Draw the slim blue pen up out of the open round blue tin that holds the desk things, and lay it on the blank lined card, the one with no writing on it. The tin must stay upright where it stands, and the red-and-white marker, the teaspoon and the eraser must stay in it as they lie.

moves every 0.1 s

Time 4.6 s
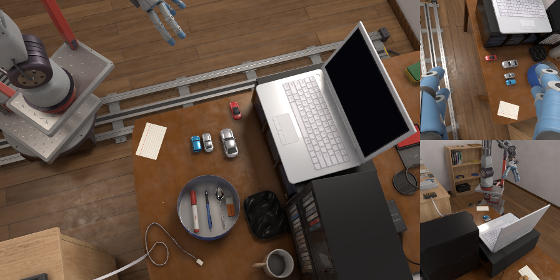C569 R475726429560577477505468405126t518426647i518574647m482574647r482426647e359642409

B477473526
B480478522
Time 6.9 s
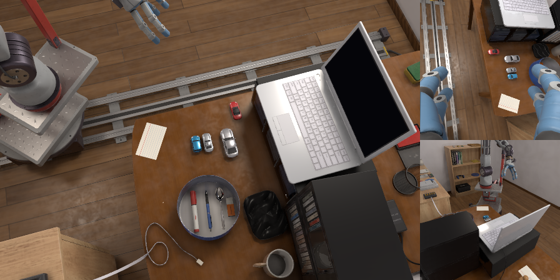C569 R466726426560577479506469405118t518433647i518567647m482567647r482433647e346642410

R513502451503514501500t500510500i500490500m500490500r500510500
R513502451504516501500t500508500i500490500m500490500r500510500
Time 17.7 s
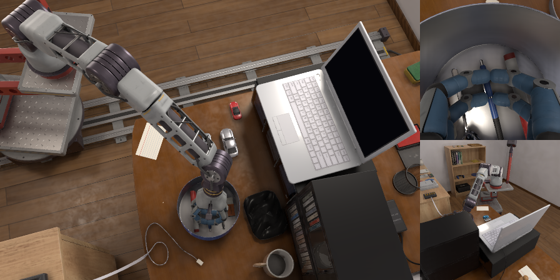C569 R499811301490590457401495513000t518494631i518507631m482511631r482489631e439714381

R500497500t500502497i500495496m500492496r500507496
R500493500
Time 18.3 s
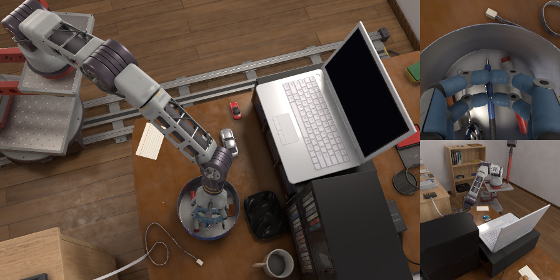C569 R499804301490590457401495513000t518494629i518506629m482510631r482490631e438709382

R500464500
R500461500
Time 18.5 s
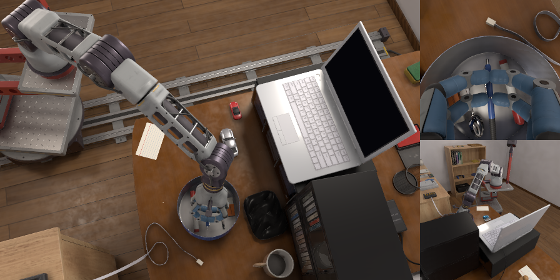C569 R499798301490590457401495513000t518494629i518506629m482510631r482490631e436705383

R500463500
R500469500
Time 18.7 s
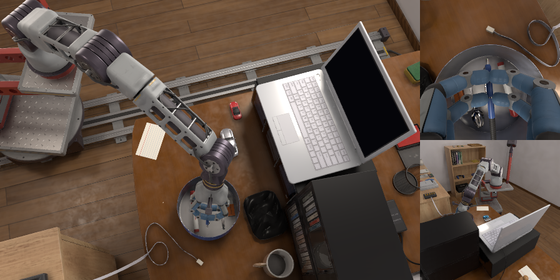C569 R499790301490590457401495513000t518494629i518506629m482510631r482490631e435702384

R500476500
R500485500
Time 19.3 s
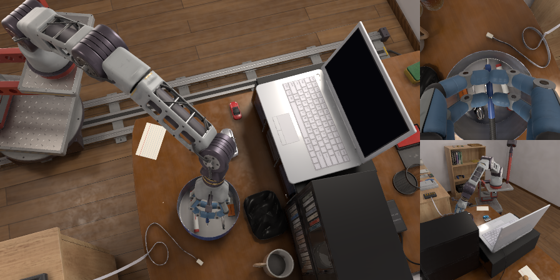C569 R499781301490590457401495513000t518494629i518506629m482510631r482490631e434699385

R492500509503499501500
R484499518506497501500
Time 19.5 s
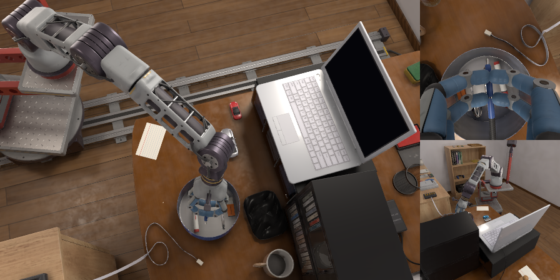C569 R497781304489591460401494512000t518494629i518506629m482510631r482490631e434698385

R480498522510495497500
R478500523513494493500
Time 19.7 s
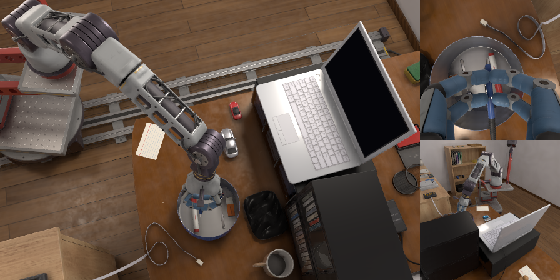C569 R493781309494594466400496507000t518494629i518506629m482510631r482490631e430691387

R478499522514494489500
R479499521513494487500
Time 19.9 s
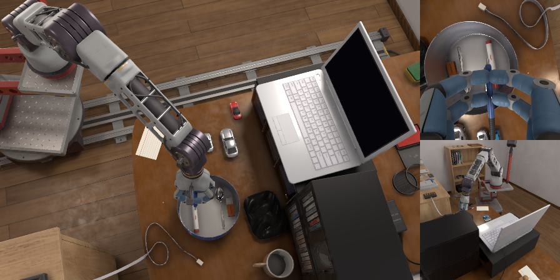C569 R489781314504597476400504503000t518494629i518506629m482510631r482490631e424684388

R479500522511496485500
R478501524510497483500
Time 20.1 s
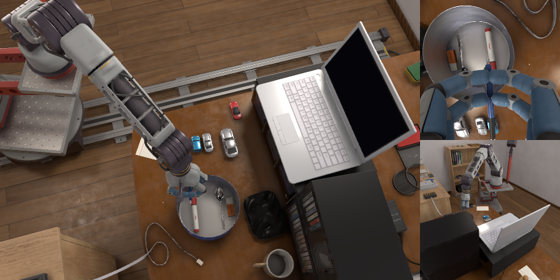C569 R485781319515597483401516501000t518494629i518506629m482510631r482490631e417677389

R475500527507499482500
R472500530504501482500
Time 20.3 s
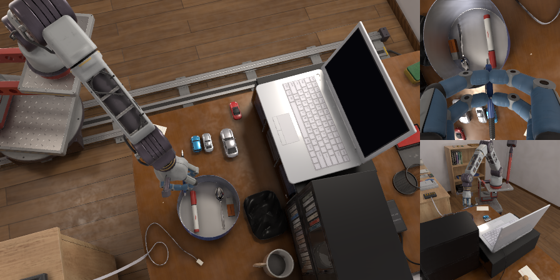C569 R481781324525596486403526501000t518494629i518506629m482510631r482490631e410671391

R471500534500503484500
R471500534496505486500
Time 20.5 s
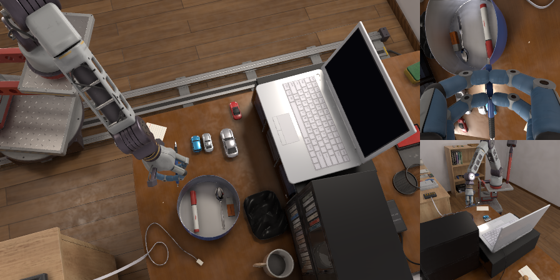C569 R474781333539591484408540504000t518494629i518506629m482510631r482490631e403664395

R474500532494506491500
R477501527493505496500
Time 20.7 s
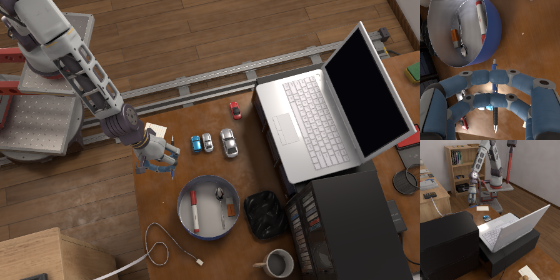C569 R469780338543588479411544505000t518494629i518506629m482507629r482493629e398658401

R480501526492504499500t500503499i500496498r500505498
R477503529490505502500r500504499
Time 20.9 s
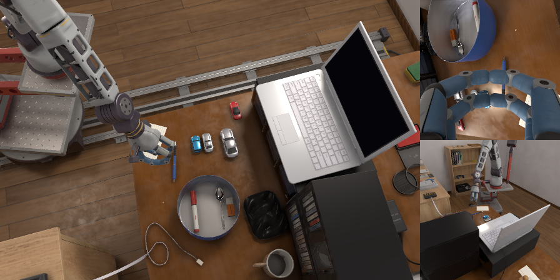C569 R464780344542586471411545505000t518494630i518506629m482506629r482494628e395655406

R474506533489505506500
R478509529490503508500i500495498m500496499r500504499
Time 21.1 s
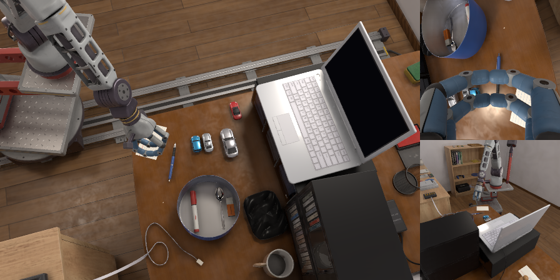C569 R458781351537585462409541505000t518494630i518506629m482506629r482494629e394652412

R484511521493502509500
R488512515496502510500r500504498
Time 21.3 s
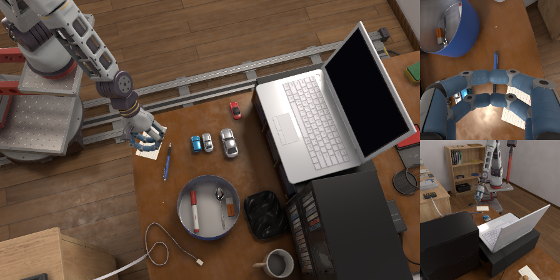C569 R455784355530586458407535504000t518494630i518506630m482506629r482494629e394652415

R489513514497501510500
R490518514497501513500t500504498
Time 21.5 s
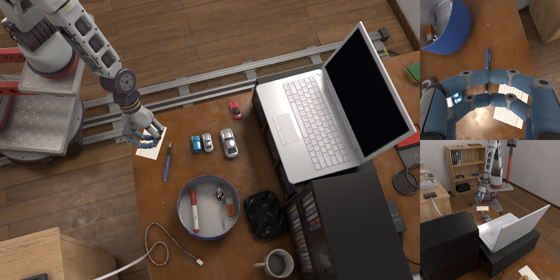C569 R452787358523587456404528504000t518494630i518506630m482506629r482494629e396652416

R490524514497502516500
R492531512499502518500
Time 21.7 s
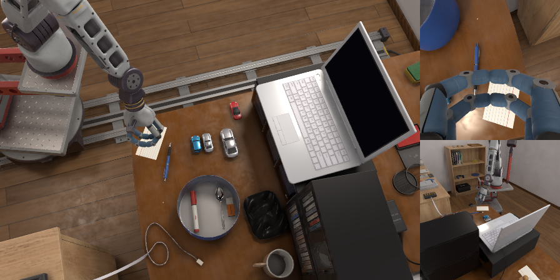C569 R450792361512588454401516505000t518494630i518506630m482506629r482494629e401654416

R495534509501501517500m500495498r500505498
R497534505502501512500i500494497
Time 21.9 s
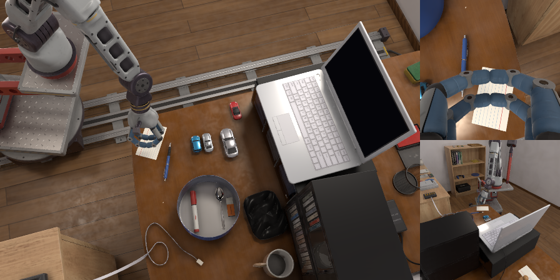C569 R449800362501589455400504506000t518494630i518506630m482506630r482494629e409658414

R499531502502501507500
R500527500m500495497
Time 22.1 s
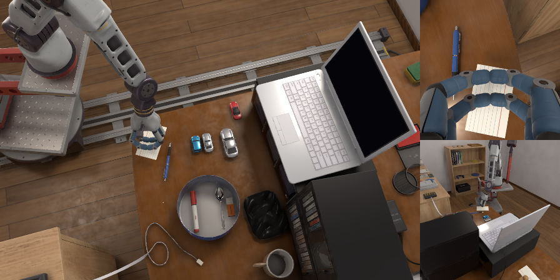C569 R448806363497590456400500507000t518494630i518506630m482506630r482494630e414663411

R500522500
R500516501
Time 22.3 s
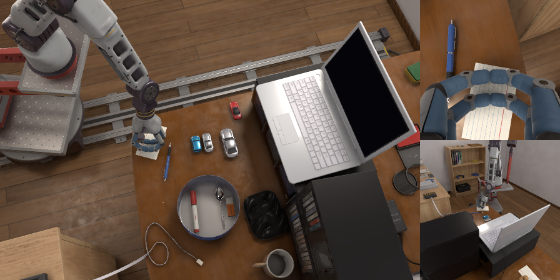C569 R448810363497590456400499507000t518494630i518506630m482506630r482494630e418666409

R500511501
R500505500
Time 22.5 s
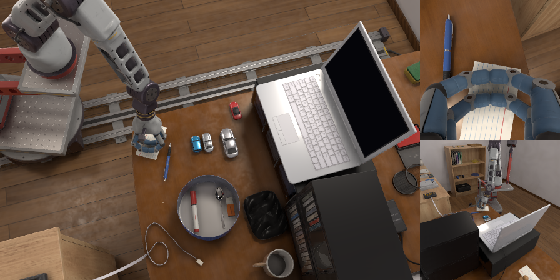C569 R448812363497590456400500507000t518494630i518506630m482506630r482494630e420668408

hold
R500500500
hold
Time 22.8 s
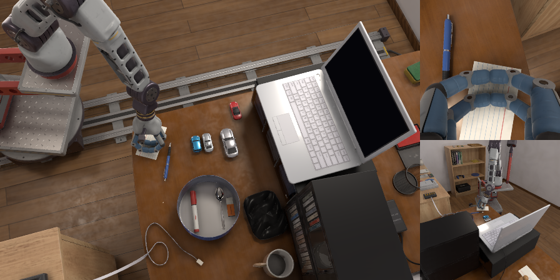C569 R448812363497590456400500507000t518494630i518506630m482506630r482494630e420668408

R501499499
R503491496t500499500i500499499m500500499r500500499
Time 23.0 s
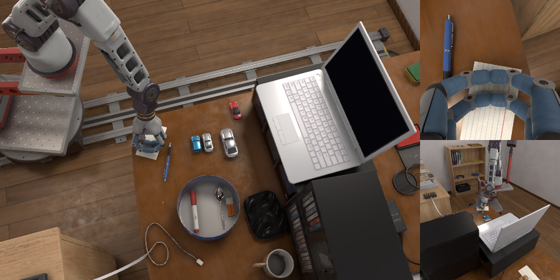C569 R449812362497590456400500507000t518494630i518506630m482506630r482494630e420668408

R506482492t500489501i500510500m500510500r500490500
R510473487501501500500t500482502i500518501m500518501r500482501
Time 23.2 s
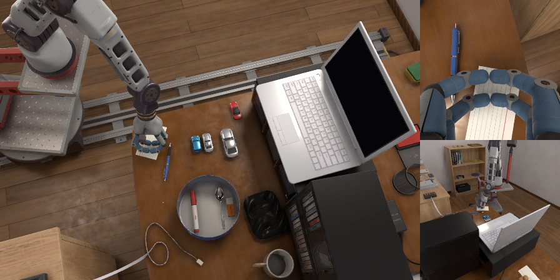C569 R449809361497590456400500507000t518491630i518507630m482508629r482492629e418666409

R515469482501502500500t500483502i500518501m500517501r500483501
R518471478501502500500t500490501
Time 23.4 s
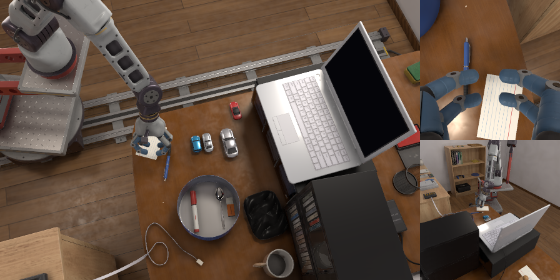C569 R453800356496590457400500508029t518477632i518522631m482522630r482478630e414663410

R521477476501502500500i500505500
R520485475501502500500t500499499m500502500
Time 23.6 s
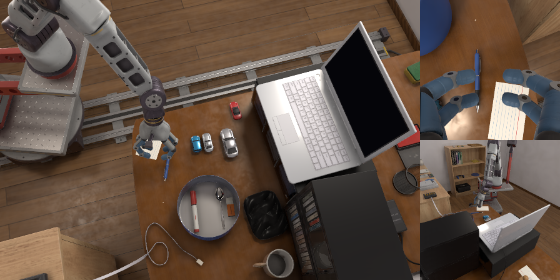C569 R458796351496591458400500510034t518475632i518525631m482524631r482476631e413663409

R519493477t500500498
R515497482500501500500
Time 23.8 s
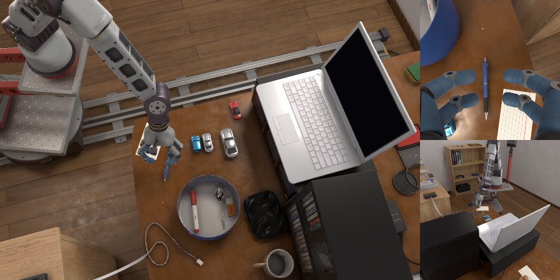C569 R462795346495591459401500511034t518475631i518525631m482525631r482475631e414665407

R512499487
R506500492
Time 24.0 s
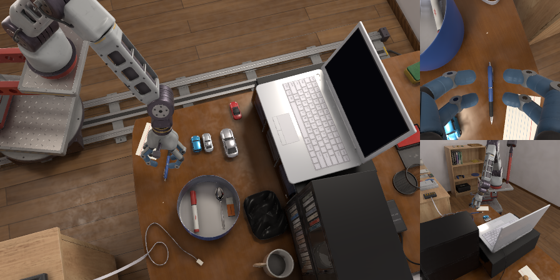C569 R464795344495591459401499511034t518475630i518525631m482525631r482475631e416666405

hold
R500499499
hold
R500501500t500502500i500499500m500499500r500501500
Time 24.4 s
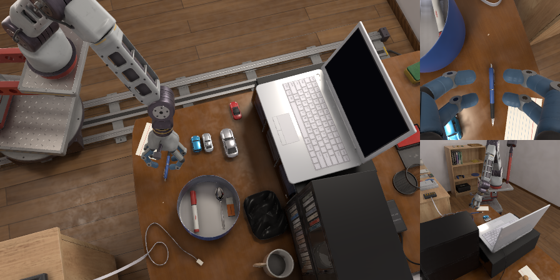C569 R464795343495591459401500511034t518475630i518525631m482525631r482475631e416666405

R500508501t500505500i500495500m500495500r500505500
R499517501
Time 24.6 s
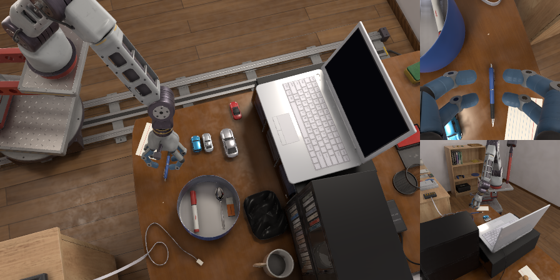C569 R464796343495591459401500511031t518477630i518524631m482524631r482476631e416667404

R499523501501500499500t500504500i500495500m500495500r500505500
R499524501i500495500m500495500r500505500
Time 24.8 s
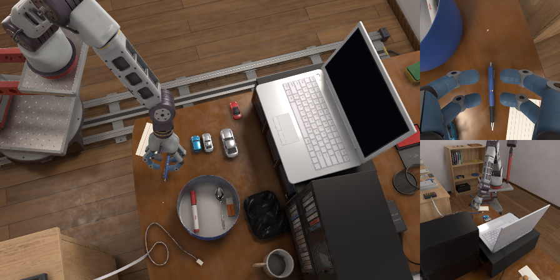C569 R464801344495591459401500511025t518480630i518520631m482520631r482480630e419669403

R499521501t500502500i500496500m500496500r500504500
R500518500t500502500m500497500
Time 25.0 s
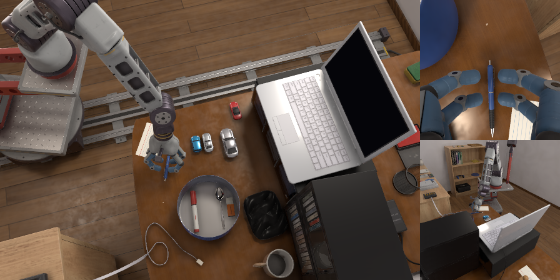C569 R464805344496591459401500511022t518481630i518518631m482518631r482482631e421672401

R500513500t500503500
R500510500t500501500i500497499m500497499r500503499
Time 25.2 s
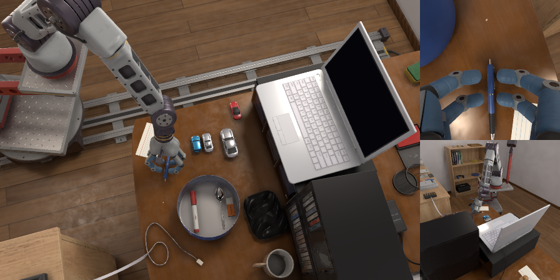C569 R464809344496591459401500511018t518482630i518517631m482516630r482483630e422674400

R500505500i500499500m500499500r500501500
R500502500
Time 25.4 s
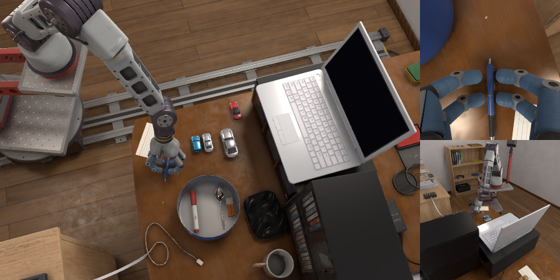C569 R464810344496591459401500511016t518483630i518515630m482515630r482485630e423674400

Rt500501500
Ri500501500m500501500
hold
R500502500
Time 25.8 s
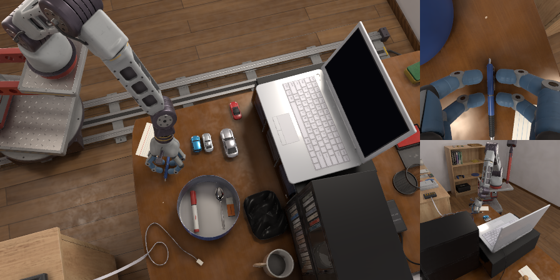C569 R464810344496591459401501511016t518484630i518516630m482516630r482485630e423674400

R499504500499500501500
R499505500
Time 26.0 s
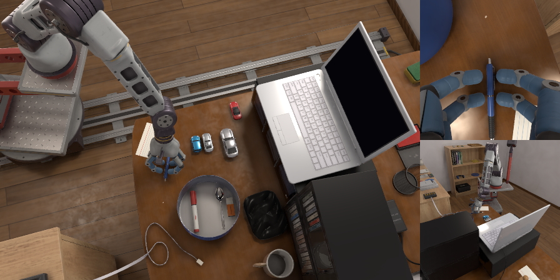C569 R463811344495591459401500511016t518484630i518516630m482516630r482485630e423675400

R500505500
R500504500
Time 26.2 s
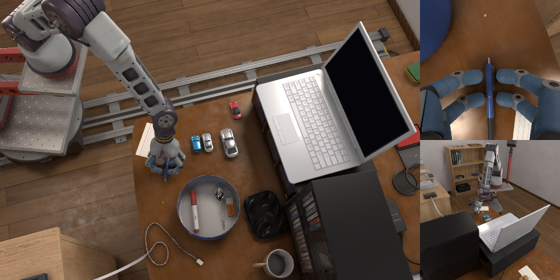C569 R463812344495591459401500511017t518484630i518516630m482516630r482485630e424676399

hold
R500501500
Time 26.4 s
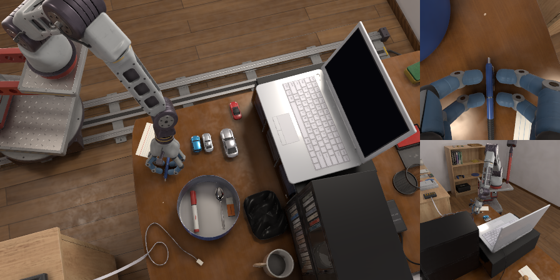C569 R463813344495591459401500511017t518484630i518516630m482516630r482485630e424676399

hold
hold
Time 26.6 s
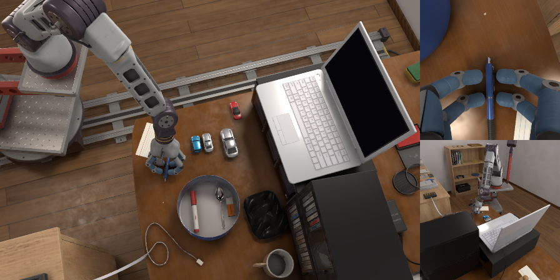C569 R463813344495591459401500511017t518484630i518516630m482516630r482485630e424676399

hold
Rt500503500i500497500m500497500r500503500
Rt500505500i500495500m500495500r500505500
hold
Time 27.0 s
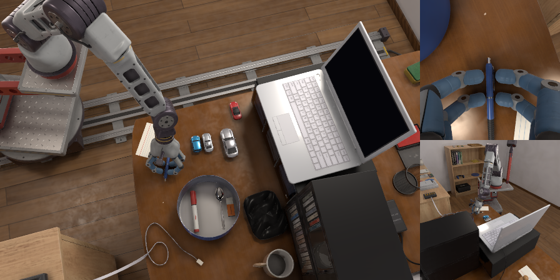C569 R463813344495591459401500511012t518486630i518514630m482514630r482487630e424676399

Rt500504500i500495500m500495500r500505500
Rt500503500i500495500m500495500r500505500
